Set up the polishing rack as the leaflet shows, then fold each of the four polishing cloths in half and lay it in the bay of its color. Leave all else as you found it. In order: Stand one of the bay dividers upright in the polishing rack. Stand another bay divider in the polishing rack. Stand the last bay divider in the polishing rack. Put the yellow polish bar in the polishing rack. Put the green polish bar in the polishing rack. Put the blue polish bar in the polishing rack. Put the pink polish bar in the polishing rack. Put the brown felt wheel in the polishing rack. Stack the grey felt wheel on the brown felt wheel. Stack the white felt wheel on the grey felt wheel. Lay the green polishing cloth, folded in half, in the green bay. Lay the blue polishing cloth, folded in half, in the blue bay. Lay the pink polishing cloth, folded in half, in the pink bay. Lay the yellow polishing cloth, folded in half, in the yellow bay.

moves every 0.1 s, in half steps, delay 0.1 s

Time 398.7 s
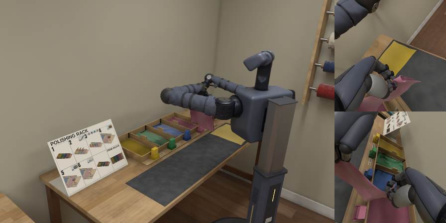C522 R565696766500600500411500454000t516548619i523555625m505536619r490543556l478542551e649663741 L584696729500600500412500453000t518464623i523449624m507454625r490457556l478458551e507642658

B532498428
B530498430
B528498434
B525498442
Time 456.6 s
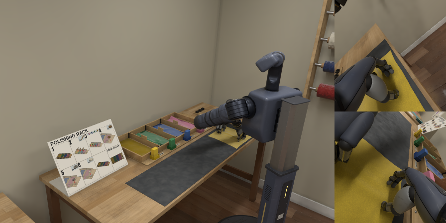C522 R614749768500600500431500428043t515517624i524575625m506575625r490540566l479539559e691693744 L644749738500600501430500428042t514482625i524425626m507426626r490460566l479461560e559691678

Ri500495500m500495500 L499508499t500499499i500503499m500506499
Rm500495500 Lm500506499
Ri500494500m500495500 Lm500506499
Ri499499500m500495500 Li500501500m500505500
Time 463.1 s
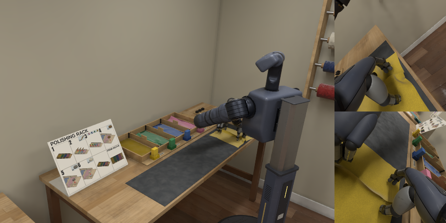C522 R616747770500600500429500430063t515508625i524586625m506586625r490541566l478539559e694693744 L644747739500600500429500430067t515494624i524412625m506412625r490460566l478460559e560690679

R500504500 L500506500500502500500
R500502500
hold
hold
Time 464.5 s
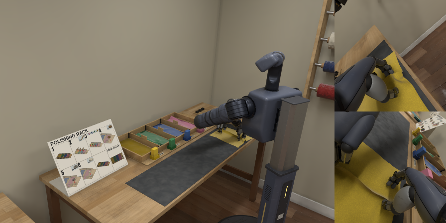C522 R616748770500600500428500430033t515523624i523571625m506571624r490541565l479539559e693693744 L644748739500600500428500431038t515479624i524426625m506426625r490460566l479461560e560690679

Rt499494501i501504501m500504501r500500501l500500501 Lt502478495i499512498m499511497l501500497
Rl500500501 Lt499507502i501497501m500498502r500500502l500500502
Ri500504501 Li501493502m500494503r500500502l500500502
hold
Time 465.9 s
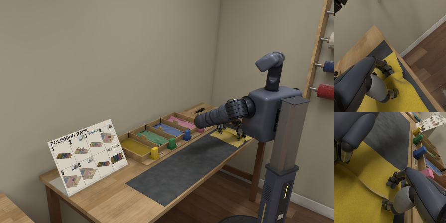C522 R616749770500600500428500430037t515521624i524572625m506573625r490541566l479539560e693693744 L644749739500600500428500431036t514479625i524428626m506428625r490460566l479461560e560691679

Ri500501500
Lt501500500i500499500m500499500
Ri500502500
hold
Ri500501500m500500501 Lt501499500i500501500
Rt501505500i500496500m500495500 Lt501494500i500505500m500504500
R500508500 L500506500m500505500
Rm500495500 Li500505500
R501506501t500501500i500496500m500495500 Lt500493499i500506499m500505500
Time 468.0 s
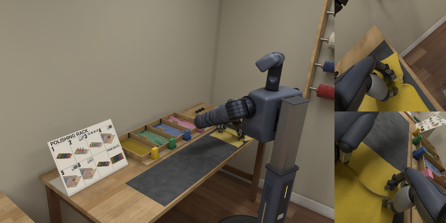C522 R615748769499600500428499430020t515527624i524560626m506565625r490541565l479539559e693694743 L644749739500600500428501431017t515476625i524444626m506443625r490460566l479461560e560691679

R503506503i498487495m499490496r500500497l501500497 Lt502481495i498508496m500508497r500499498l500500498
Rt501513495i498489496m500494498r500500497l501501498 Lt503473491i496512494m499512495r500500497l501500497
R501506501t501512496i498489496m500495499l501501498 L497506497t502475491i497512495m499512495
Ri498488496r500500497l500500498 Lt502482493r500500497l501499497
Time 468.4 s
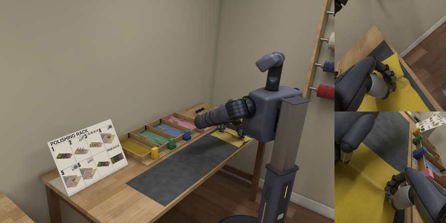C522 R616749769499600500428499430000t516541620i523555624m506555621r490541561l479540556e693694743 L645749739500600500428500431000t516462622i523449624m506447623r490460563l479461558e560691679

Rt502513495i498487496m500495499l500500498 L499506499t502484494i498510496r500500497
Rt502514495i497486496m500494499r500501497l500500498 Lt502483494i497511496m499509496l500500498
Rl500501498 Lt502482493i497512495m499510495r500500497l500500498
Rt502515494i496486495m500494498r500501498 Ll500500498
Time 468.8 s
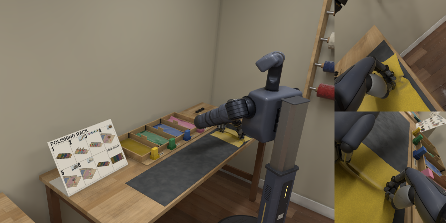C522 R616749769499600500428500430000t516542621i524552625m506552622r490541558l479540553e693693743 L644749739500600500428500431000t515461622i523449625m505449624r490460560l479461555e560691679

Rt502517493i496485494m499493497r500501498l500501499 Lt503481492i498513495m500510495r500499497l500499498
Rl500501499 Lm500510495l500499498
Rm499492497r500501499
Rt501518492i495485494r499501499l500501499 L499508499m500511495r499499499
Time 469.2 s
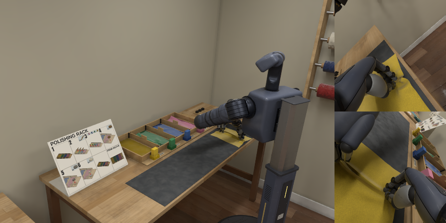C522 R615749770499600500428499430000t517541622i525551626m505550622r490542556l478541551e693693743 L644749739500600500428500431000t516461622i526451625m505450624r491459557l479459552e560691679

Lt502480492l500499499
Lr499499499
Rt501519492m500493497 Lt502479492r500499499
Li494512495r500498499
Rt501519492 L500506497m497511494
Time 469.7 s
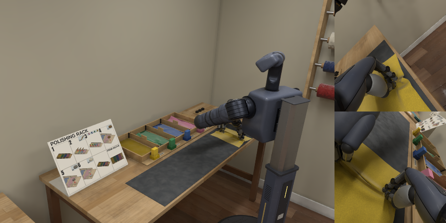C522 R616749769500600500428500430000t517542622i528549625m505549623r489543556l478542551e693693743 L644749740500600501428500431000t516461623i526451625m508451624r490458556l478458551e560691679

R501502501t501520492i492486494 L500502497
R503496503 L499496499t501478491m497512494
R503490503m500492496 L499490499i493512495
R503484503 L500484500m498512494
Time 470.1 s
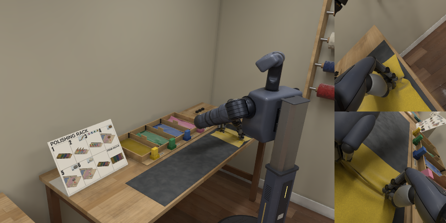C522 R616748770500600500428500430000t517546622i525545624m505550624r489543556l478542551e694693744 L644748739500600500428500431000t516461623i527452625m507451625r490457556l478458551e560690679

R501480501 L501482499t502477490m497513493
R500476500m500491495 L501478499
R497472500t501516492 L501474499
R497470500 L500470500
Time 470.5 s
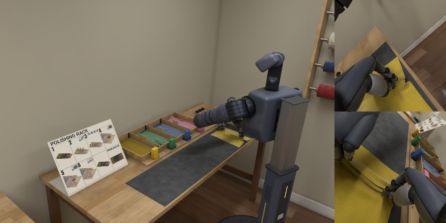C522 R616743770500600500428500430000t517547621i525544624m504549624r489543556l478542551e695692745 L644743739500600500428500431000t516461623i526453625m506452625r490457556l478458551e559688680

R497470500 L501468501
R500470500 L501466501
R501470499 L500468500
R501472499 L499474501
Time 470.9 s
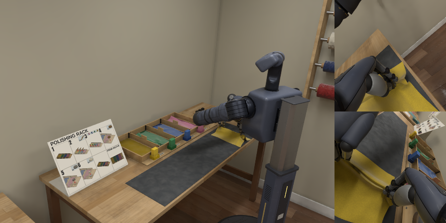C522 R616736770500600500428500430000t516548621i525544624m504548623r489543556l478542551e695690746 L644736739500600500428500431000t515461623i526453625m506452625r490457556l478458551e558685682

R500484500 L499486501
hold
R500500500
hold
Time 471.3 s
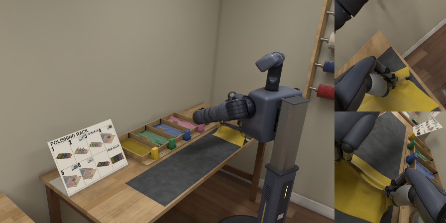C522 R616733770500600500428500430000t516548621i525544624m504548623r489543556l478542551e696689746 L644734740500600500428500431000t515461623i526453625m506452625r490457556l478458551e558684682

R500498500 L501498499
R500494500 L500492497
R500486500 L499486499
R499478501500502500500 L500480500
R500474503 L500474500500502500500
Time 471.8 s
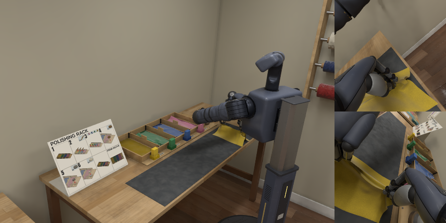C522 R616731770500600500428500430000t516548621i525544624m504548623r489543556l478542551e696688747 L644732739500600500428500431000t515461623i526453625m506452625r490457556l478458551e557683682

R500472503500502500500 L497472500
R500470503500504500500 L494472500500504500500
R500472506500504500500 L494470500
R502474507500506500500 L496470502500504500500e493476507
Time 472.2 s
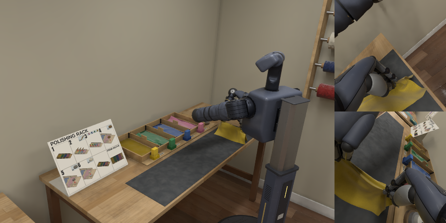C522 R616726771500600500427500432000t516548621i525544624m504548623r489543556l478542551e696687748 L644726740500600500427500432000t515461623i526453625m506452625r490457556l478458551e556681683

R502474507500506500500 L496472502497506500500
R503472508500506500500 L496472502499508501500
R502472510500508500500 L496472502500508500500
R502472510500508500500 L493470502500508500500
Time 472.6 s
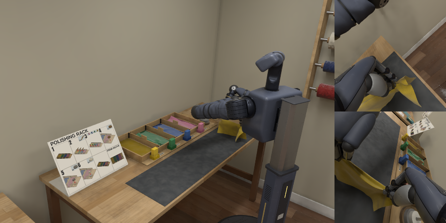C522 R616719773500600500423500436000t516548621i525544624m504548623r489543556l478542551e697684749 L643719740500600500423499436000t515461623i526453625m506452625r490457556l478458551e555675685

R502472510500508500500 L490470502500510500500
R502472513500510500500 L492472503500510500500
R502472513500512500500 L490472505500510500500
R504472514500512500500 L490472505500512500500
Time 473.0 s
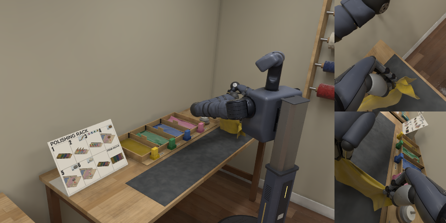C522 R617713775500600500419500441000t516548621i525544624m504548623r489543556l478542551e698682750 L641712741500600500419500441000t515461623i526453625m506452625r490457556l478458551e553671686

R505472512500512500500 L489474503499514499500
R506472511500514500500 L488472505499514499500
R506472514500516500500 L486472506500514500500
R505472515500516500500 L486474506500516500500
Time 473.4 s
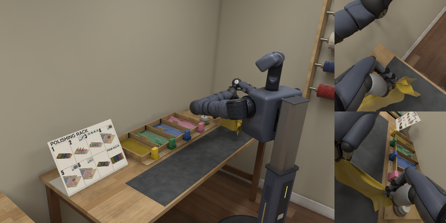C522 R618706778500600500413500450000t516548621i525544624m504548623r489543556l478542551e700679751 L638706742500600499413500450000t515461623i526453625m506452625r490457556l478458551e552668686

R505472515500516500500 L485476508500516500500
R505474518500518500500 L484476509500518500500
R507476519500520500500e513484506 L484476509500518500500
R507478519500520500500 L485476508500520500500
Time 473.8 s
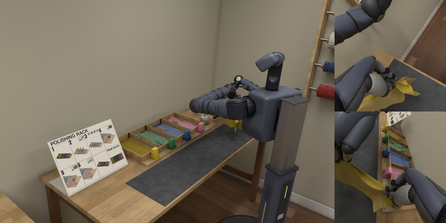C522 R619701782500600500408500461000t516548621i525544624m504548623r489543556l478542551e701678752 L635701743500600499408500460000t515461623i526453625m506452625r490457556l478458551e552666687

R510478519500520500500 L481476510500522500500
R510478519500522500500 L477476511500522500500
R510478519500524500500 L477476514500522500500
R507480517500522500500 L480478514500522500500
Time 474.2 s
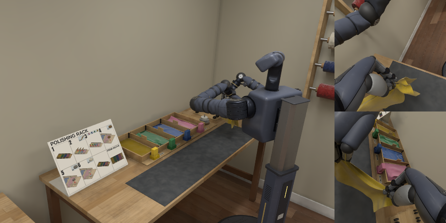C522 R621696787500600500402500478000t516548621i525544624m504548623r489543556l478542551e705674753 L630695746500600500402500478000t515461623i526453625m506452625r490457556l478458551e553663688

R505484515500518500500 L482484511500518500500
R506490511500512500500 L486488506500512500500
hold
hold
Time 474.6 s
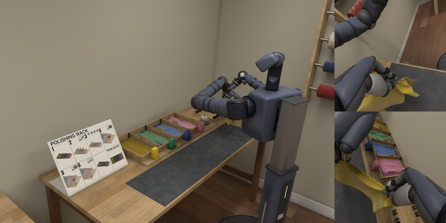C522 R622693789500600500401500490000t516548621i525544624m504548623r489543556l478542551e706673753 L627692748500600500401500489000t515461623i526453625m506452625r490457556l478458551e554662689

hold
L500500500
hold
L499500501
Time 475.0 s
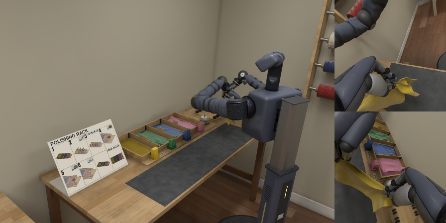C522 R622693789500600500401500490000t516548621i525544624m504548623r489543556l478542551e706673753 L627692748500600500401500490000t515461623i526453625m506452625r490457556l478458551e554662689

hold
R500500500500502500500 L499500499
hold
R500498500
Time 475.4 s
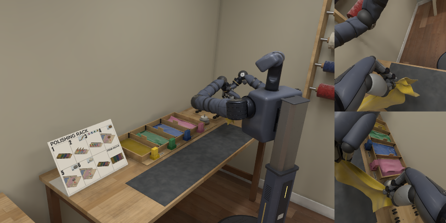C522 R622693790500600500400500491000t516548621i525544624m504548623r489543556l478542551e706674753 L626692748500600500401500490000t515461623i526453625m506452625r490457556l478458551e554662689

L500500500
hold
hold
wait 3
B500500502
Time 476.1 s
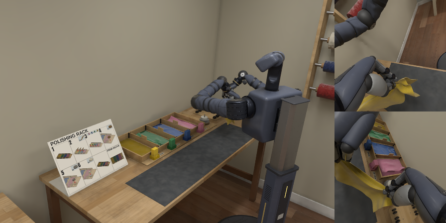C522 R622693790500600500400500491000t516548621i525544624m504548623r489543556l478542551e706673753 L626692748500600500401500489000t515461623i526453625m506452625r490457556l478458551e554662689

B500500508
B500500518
B500500529
R494500497 L496500499 B500500538
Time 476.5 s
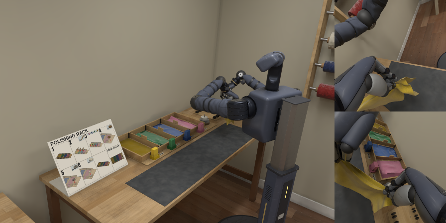C522 R615693788499600500401499486000t516548621i525544624m504548623r489543556l478542551e700673756 L621692747500600500401500484000t515461623i526453625m506452625r490457556l478458551e551662684

B500500546
B500500553
L499500499 B500500560
B500500567
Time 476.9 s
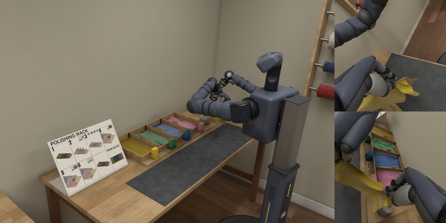C522 R594693781500600500404500472000t516549621i525544624m504548623r489543556l478542551e686674760 L605692741500600500404500471000t515461623i526453625m506452625r490457556l478458551e546662672

R499500499501498499500 B500500572
R497500497 B501500575
R497498497500500500500 L500498497 B501500577
B500500578
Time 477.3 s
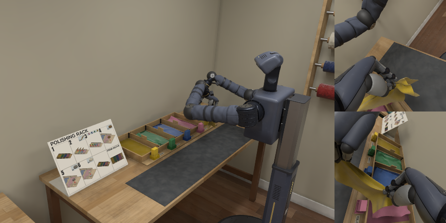C522 R558693760500600500414500448000t516549621i525544624m504547623r489543556l478542551e649673764 L579693725501600500415500448000t515461623i526453625m506452625r490457556l478458551e539662641

B500500578
B500500577
B500500575
B500500571
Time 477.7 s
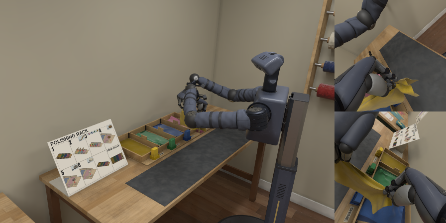C522 R530693734500600500429500430000t516549620i525544624m504547622r489543556l478542551e618673758 L560692704501600500429500429000t515460623i526453625m506453625r490457556l478458551e541662613

L500500500 B501500566
B501500559
R503500503 B500500552
B500500544
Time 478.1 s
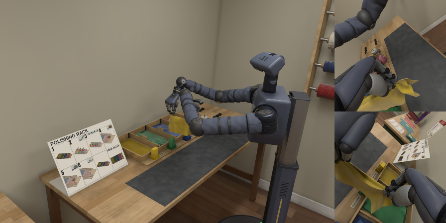C522 R515693712500600500442500419000t516549620i525544624m504547622r489543556l478542551e600673752 L549692688501600500442500418000t515460623i526453625m506453625r490457556l478458551e545662597

B500500536
L503500503 B500500527
B500500517
R502500504 L502500504
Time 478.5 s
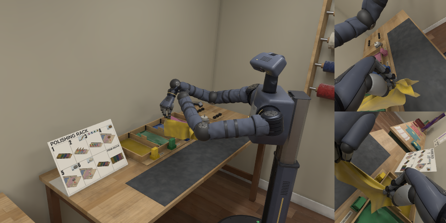C522 R508693696500600500451500413000t516549620i525544624m504547622r489543556l478542551e586673744 L544692676501600500451500413000t515460623i526453625m506453625r490457556l478458551e551662583

B506500498
B516500493
B528500489
B539499485
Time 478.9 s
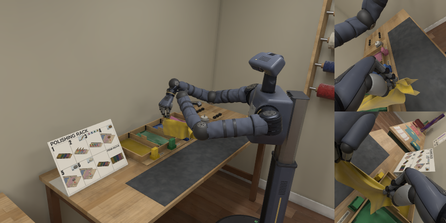C522 R504692700499600500449500414000t516549620i525544624m504547622r489543556l478542551e581673746 L539692679500600500450500414000t515460623i526453625m506453625r490457556l478458551e543662586

B548499481
B555499480
R500500503 B559499479
B560499477
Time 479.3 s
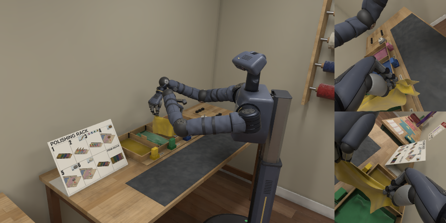C522 R486693711500600500445500417000t516549620i525544624m504547622r489543556l478542551e570673751 L521692688500600500445500416000t515460623i526453625m506453625r490457556l478458551e524662593

B559499477
B556499478
B550499480
B541499484
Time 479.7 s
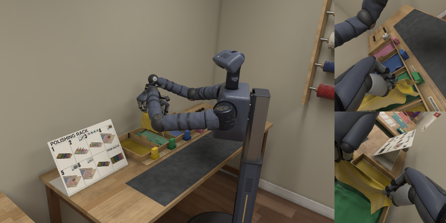C522 R464693728500600500438500421000t516549620i525544624m504547622r489543556l478542551e549673763 L497693702501600500439500421000t515460623i526453625m506453625r490457556l478458551e490662609

B530499489
R507496495 B518500494
L507496495 B507500498
hold
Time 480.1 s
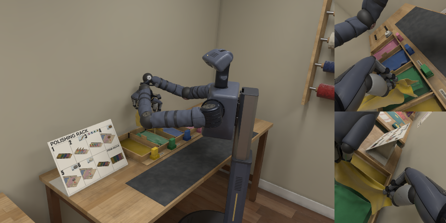C522 R458693733500600500437500423000t516549620i525544624m504547622r489543556l478542551e543673766 L489693707501600500437500422000t515460623i526453625m506453625r490457556l478458551e481662613

hold
hold
hold
hold
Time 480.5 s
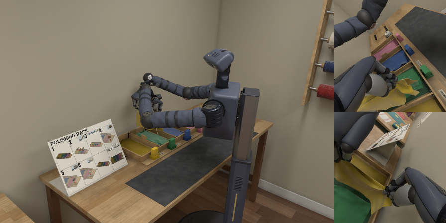C522 R458693733500600500437500423000t516549620i525544624m504547622r489543556l478542551e543673766 L490692706500600500437500422000t515460623i526453625m506453625r490457556l478458551e481662613

hold
R501498499
hold
hold
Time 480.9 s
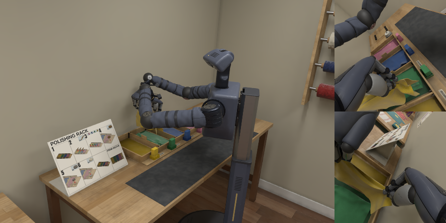C522 R459693733500600500437500423000t516549620i525544624m504547622r489543556l478542551e543673766 L490692706500600500437500422000t515460623i526453625m506453625r490457556l478458551e481662613

hold
hold
hold
hold
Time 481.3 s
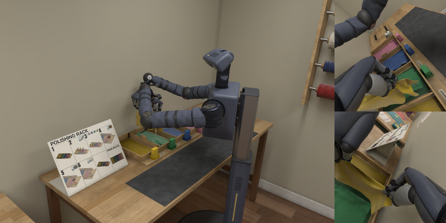C522 R458693733500600500437500423000t516549620i525544624m504547622r489543556l478542551e543673766 L490692706501600500437500422000t515460623i526453625m506453625r490457556l478458551e481662613

hold
hold
hold
hold
